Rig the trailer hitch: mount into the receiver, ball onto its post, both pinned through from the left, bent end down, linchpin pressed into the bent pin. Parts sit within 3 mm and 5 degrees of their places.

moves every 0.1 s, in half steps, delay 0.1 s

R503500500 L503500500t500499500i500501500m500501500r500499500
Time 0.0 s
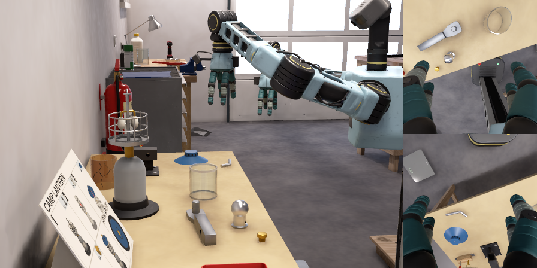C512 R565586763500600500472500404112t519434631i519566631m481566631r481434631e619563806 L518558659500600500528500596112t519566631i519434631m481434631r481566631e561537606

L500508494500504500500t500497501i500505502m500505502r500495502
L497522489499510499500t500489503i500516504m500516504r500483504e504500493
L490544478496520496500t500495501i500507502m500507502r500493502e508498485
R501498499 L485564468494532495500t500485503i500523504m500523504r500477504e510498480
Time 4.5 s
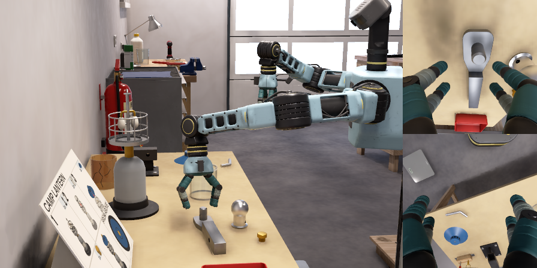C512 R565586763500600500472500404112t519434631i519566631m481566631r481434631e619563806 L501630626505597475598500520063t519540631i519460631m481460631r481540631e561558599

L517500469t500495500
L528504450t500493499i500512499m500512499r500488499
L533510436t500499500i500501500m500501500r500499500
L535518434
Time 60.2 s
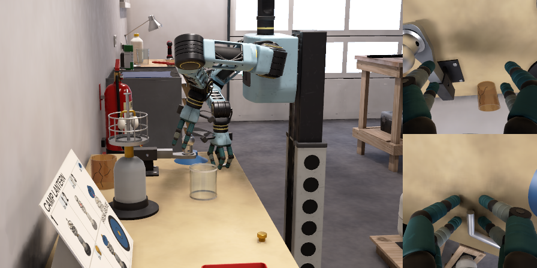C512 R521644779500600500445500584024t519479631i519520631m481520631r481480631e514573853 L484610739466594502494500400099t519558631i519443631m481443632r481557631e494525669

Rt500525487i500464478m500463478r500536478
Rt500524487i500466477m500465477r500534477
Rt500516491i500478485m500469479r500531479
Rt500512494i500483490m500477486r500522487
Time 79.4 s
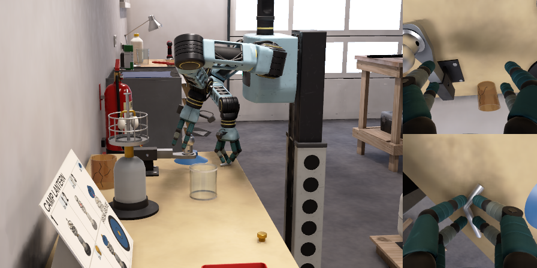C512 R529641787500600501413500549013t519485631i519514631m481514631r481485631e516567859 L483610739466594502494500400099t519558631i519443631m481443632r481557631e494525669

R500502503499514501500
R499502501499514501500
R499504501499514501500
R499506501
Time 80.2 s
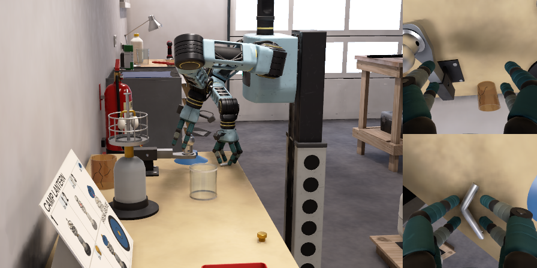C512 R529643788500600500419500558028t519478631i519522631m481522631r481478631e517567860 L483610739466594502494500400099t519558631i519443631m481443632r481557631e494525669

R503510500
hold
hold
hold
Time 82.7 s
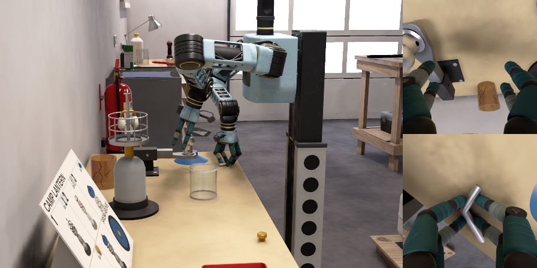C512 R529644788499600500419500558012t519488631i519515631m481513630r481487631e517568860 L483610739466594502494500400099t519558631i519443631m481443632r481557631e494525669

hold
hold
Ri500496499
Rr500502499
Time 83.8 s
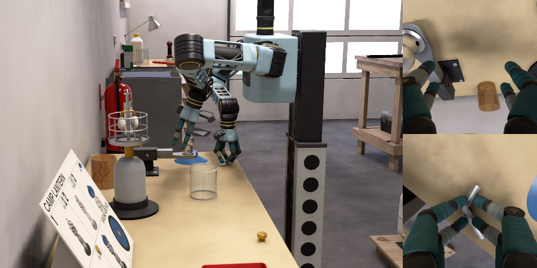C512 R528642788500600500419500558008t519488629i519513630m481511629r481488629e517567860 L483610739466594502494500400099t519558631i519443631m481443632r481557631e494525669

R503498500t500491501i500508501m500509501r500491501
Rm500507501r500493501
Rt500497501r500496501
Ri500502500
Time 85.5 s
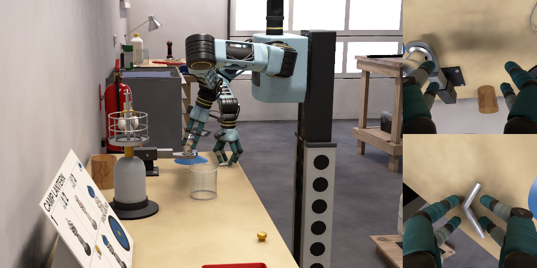C512 R529642788500600500419500558028t519478631i519522631m481522631r481478631e524565861 L493610739466594502494500400099t519558631i519443631m481443632r481557631e503525670

R460498497 B484500500
R459498498 B483500500
R456498498 B483500500
R455500497 B483500500
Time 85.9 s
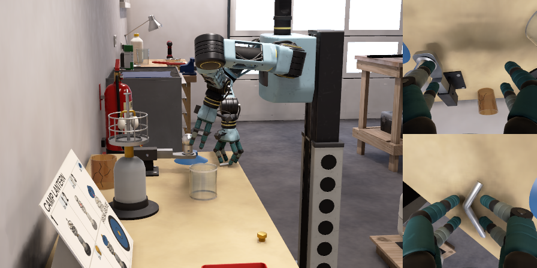C512 R530642788500600500419500558028t519478631i519522631m481522631r481478631e529564861 L500610740466594502494500400099t519558631i519443631m481443632r481557631e509525670

R455500497 B482500500
R455500497 B482500500
R455498497e481488491 B482500500
R456498498 B483500500
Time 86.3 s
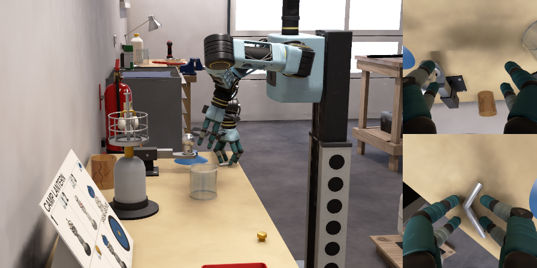C512 R530642788500600500419500558028t519478631i519522631m481522631r481478631e535563860 L507610740466594502494500400099t519558631i519443631m481443632r481557631e516525670

R453498498 B482500501
R455500497 B483500501
R457498497 B483500500
R460498497 B484500500
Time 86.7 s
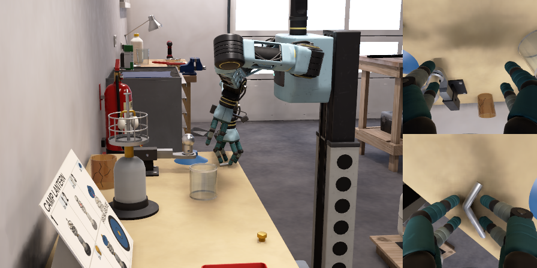C512 R529642788500600500418500558028t519478631i519522631m481522631r481478631e539561859 L514610740466594502494500400099t519558631i519443631m481443632r481557631e524525671

R459498498 B485500500
R462500498 B486500500
R464500498 B487500500
R467500498 B488500500
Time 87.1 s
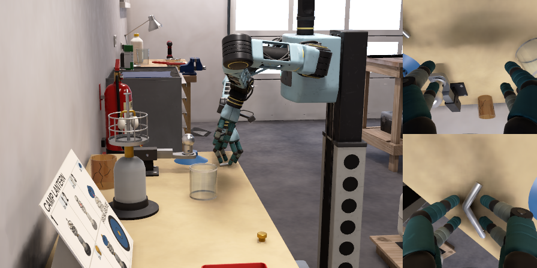C512 R529642788500600500418500558028t519478631i519522631m481522631r481478631e544560858 L520610740466594502494500400099t519558631i519443631m481443632r481557631e530525671

R472498499 B489500500
R474498499 B490500500
R480498498 B492500500
R483498498 B493500500
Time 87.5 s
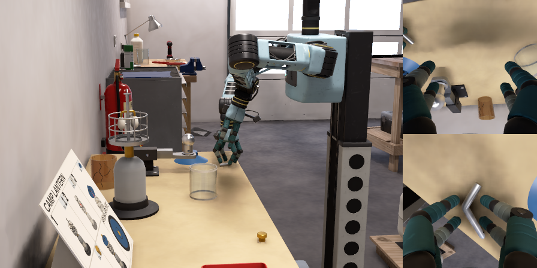C512 R529642788500600500418500558028t519478631i519522631m481522631r481478631e547560857 L525610741466594502494500400099t519558631i519443631m481443632r481557631e535525671

R484500499 B494500500
R487500499 B496500500
B498500500
hold
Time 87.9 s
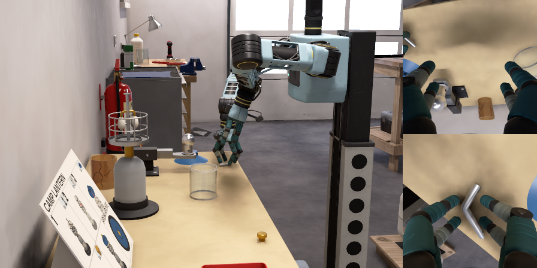C512 R529642788500600500418500558028t519478631i519522631m481522631r481478631e549560856 L527610741466594502494500400099t519558631i519443631m481443632r481557631e537525671

hold
hold
R501498499
hold
hold
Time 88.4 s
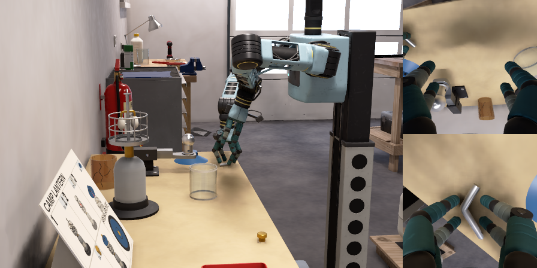C512 R528642788500600500418500558028t519478631i519522631m481522631r481478631e549560856 L527610741466594502494500400099t519558631i519443631m481443632r481557631e537525671

R503502500t500502499i500497499m500498499r500503499
R503504500t500504499i500494499m500495499r500506499
R504508501500502500500t500501500i500499500m500499500r500502500
R504508501t500503499i500496499m500496499r500504499
R506508503t500500501i500500501m500500501r500501500
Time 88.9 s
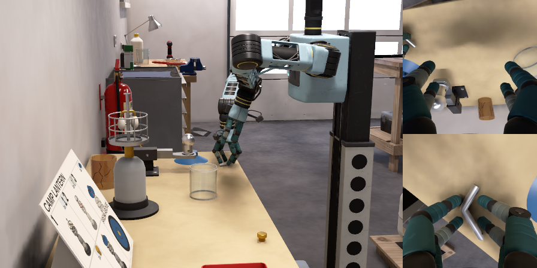C512 R528643788500600500419500558023t519480631i519519630m481520630r481481630e549560856 L527610741466594502494500400099t519558631i519443631m481443632r481557631e537525671

R504508501500502500500t500503499i500495499m500495499r500505499
Rt500499501i500500501m500501501r500500501
Rt500504499i500495499m500495499r500505499
Rt500501500i500499500m500500501r500501500
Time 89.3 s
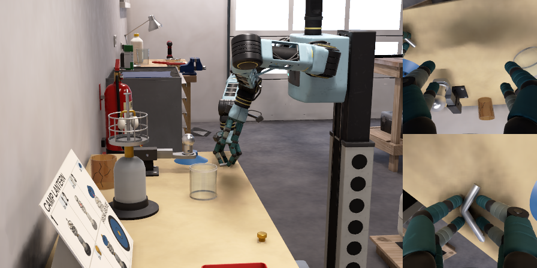C512 R529644788500600500419500559019t519482631i519517630m481517630r481484630e549561856 L527610741466594502494500400099t519558631i519443631m481443632r481557631e537525671

Rt500503499i500496499m500496499r500504499
Rt500503501i500497501m500497501r500502501
hold
Rt500498501i500502501m500502501r500498501
Rt500501498i500496498m500497498r500504498
Rt500502498i500495497m500495497r500506497
Rt500504499i500493498m500494498
Ri500495499r500505499
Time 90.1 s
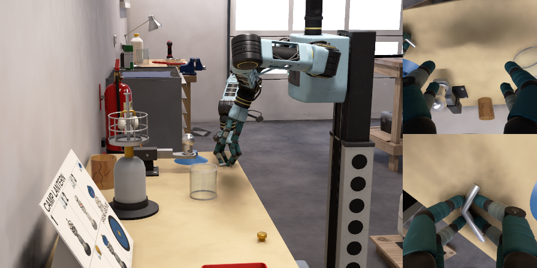C512 R529644788500600500419500559012t519485630i519513630m481514630r481487630e549561856 L527610741466594502494500400099t519558631i519443631m481443632r481557631e537525671

hold
Rr500505499
Ri500495498
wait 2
R504500498500496500500
R507500498500490500500
R511500499500484500500
R516500501500476500500
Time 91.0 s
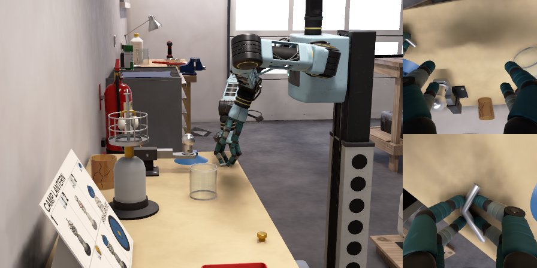C512 R529644788500600500418500557011t519485631i519513630m481514630r481487631e549561856 L527610741466594502494500400099t519558631i519443631m481443632r481557631e537525671

R517500499500472500500
R517500499500470500500
R517500499500470500500
R518500498500470500500
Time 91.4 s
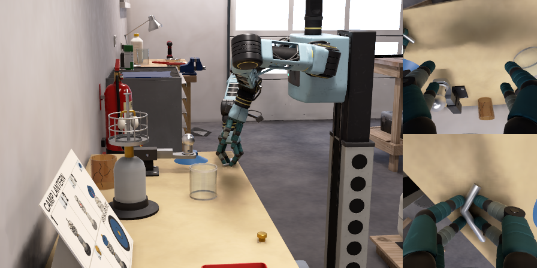C512 R531644788500600500411500545011t519485631i519513630m481514630r481487631e549560857 L527610741466594502494500400099t519558631i519443631m481443632r481557631e537525671

R518500498500470500500
R518500498501470501500
R517500499501470501500
R520500499500470500500
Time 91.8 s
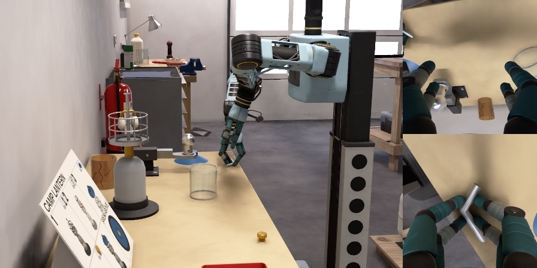C512 R534644788500600500405500530011t519485631i519513630m481514630r481487631e549560857 L527610741466594502494500400099t519558631i519443631m481443632r481557631e537525671

R520500499500470500500
R520500499500470500500
R520500499500470500500
R520500499501470499500
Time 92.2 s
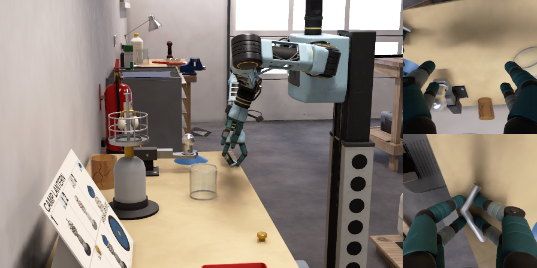C512 R536644788500600500401500514011t519485631i519513630m481514630r481487631e549560857 L527610741466594502494500400099t519558631i519443631m481443632r481557631e537525671

R520500499501470499500
R518500498500472500500
R515500498500474500500
R513500498500480500500
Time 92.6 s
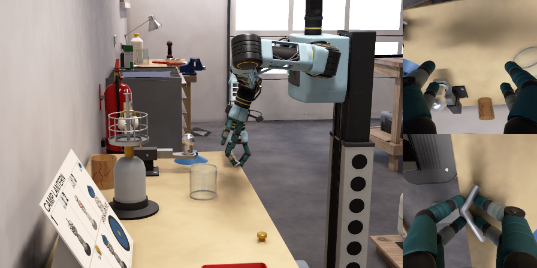C512 R539644787500600500400500498011t519485631i519513630m481514630r481487631e549559857 L527610741466594502494500400099t519558631i519443631m481443632r481557631e537525671

hold
R505500497500494500500
hold
hold
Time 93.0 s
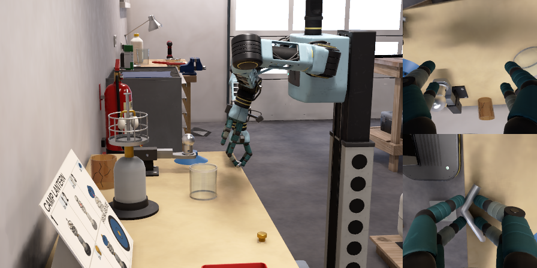C512 R540644787500600500400500491011t519485631i519513630m481514630r481487631e549559857 L527610741466594502494500400099t519558631i519443631m481443632r481557631e537525671

hold
R504500501
R507500501
hold
R507502501
hold
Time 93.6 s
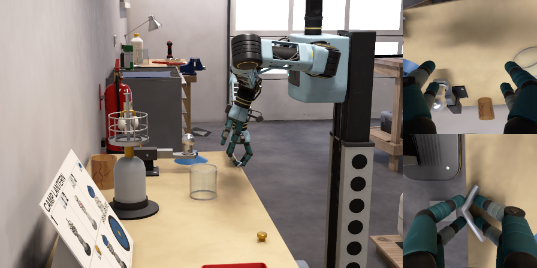C512 R541644787500600500400500491011t519485631i519513630m481514630r481487631e549559857 L527610741466594502494500400099t519558631i519443631m481443632r481557631e537525671

Ri500497499m500496499r500504499
Rt500501500i500499500m500499500r500501500
R503500500t500499500i500501500m500501500r500499500
Rt500496500i500503500m500503500r500497500
Rt500494500i500505500m500505500r500495500
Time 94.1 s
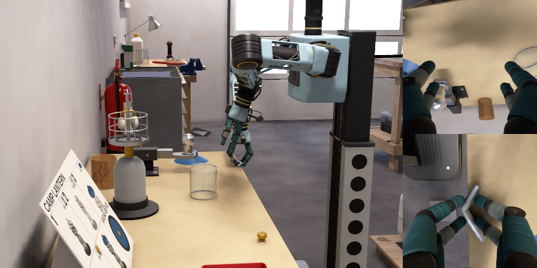C512 R541644787500600500400500491013t519485631i519514631m481515631r481486631e549559857 L527610741466594502494500400099t519558631i519443631m481443632r481557631e537525671

hold
R501500499t500498500m500504500
Ri500503500m500503500
hold
R501500499500500503500m500502500
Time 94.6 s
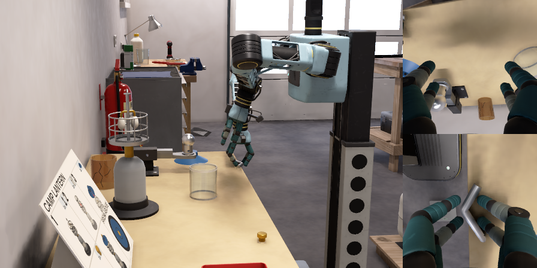C512 R541644787500600500400500491022t519480631i519518630m481520630r481482631e549559857 L527610741466594502494500400099t519558631i519443631m481443632r481557631e537525671

R503500500500500508500
R503502500499500516500
R506502500498500520500m500499500
R506504500497500524500
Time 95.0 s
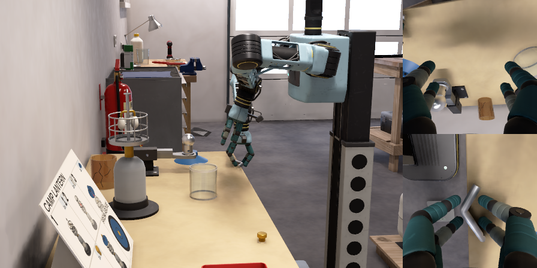C512 R541644787495600500401495491023t519480631i519520630m481521630r481482631e549559857 L527610741466594502494500400099t519558631i519443631m481443632r481557631e537525671

R507504498499500526500m500499500r500498500
R506502500497500527500t500499500i500501500
R504502498497500527500r500498500
R506502500497500527500m500501500
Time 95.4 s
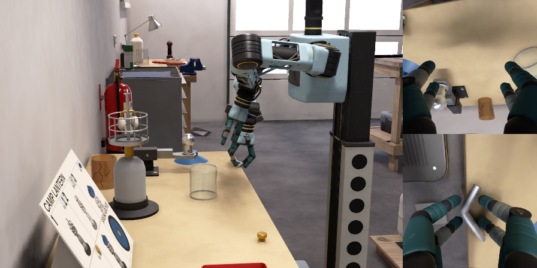C512 R541645787482598499402482491024t519480631i519520630m481520630r481480631e551561858 L527610741466594502494500400099t519558631i519443631m481443632r481557631e537525671

R504502498499500526500r500499500
R504500498498500523500m500501500
R504500498498500517500m500501500
hold
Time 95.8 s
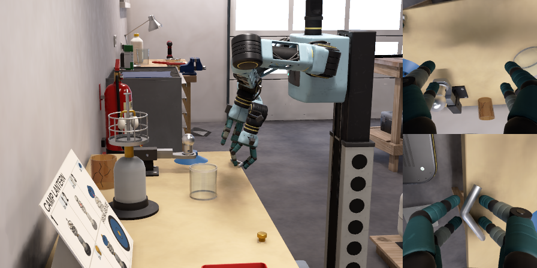C512 R541645787470595498405469492025t519479631i519521630m481521630r481479631e553563859 L527610741466594502494500400099t519558631i519443631m481443632r481557631e537525671

R503500500499500507500m500500501
hold
hold
hold
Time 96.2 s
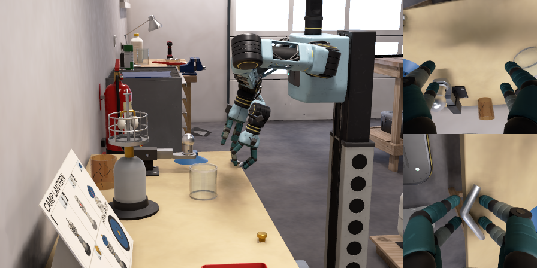C512 R542645787466594497406466492025t519479631i519521630m481521631r481479631e554564859 L527610741466594502494500400099t519558631i519443631m481443632r481557631e537525671

Ri500501501
Rm500499499
R501500499t500503499i500496499m500494498r500505498
R500502500t500504500i500495500m500495500r500504500
Ri500495500r500504500
Rt500503501i500496501m500497501r500503501
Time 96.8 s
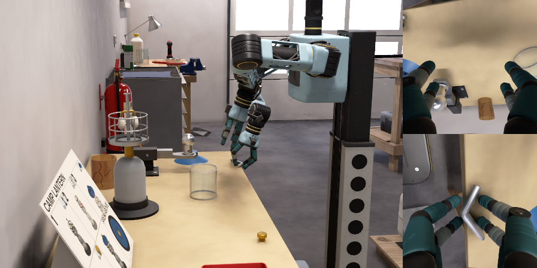C512 R541645787466594497406466492021t519481630i519519631m481517630r481482630e554564859 L527610741466594502494500400099t519558631i519443631m481443632r481557631e537525671

Rt500504500i500496500m500496500r500504500
Rt500504500i500495500m500495500r500504500
Rt500505500i500495500m500495500r500504500
Rt500499500i500497500m500499500r500499500
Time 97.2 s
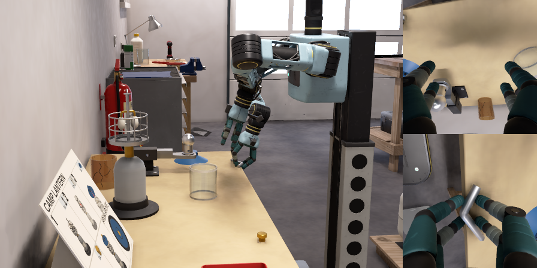C512 R541646787466594497407465492013t519485631i519515631m481515631r481486631e554564859 L527610741466594502494500400099t519558631i519443631m481443632r481557631e537525671

Rt500502499i500494498m500494498r500504499
Rt500506497i500490495m500489495r500509496
R501500499501500499500t500509497i500486494m500486494r500513495
hold
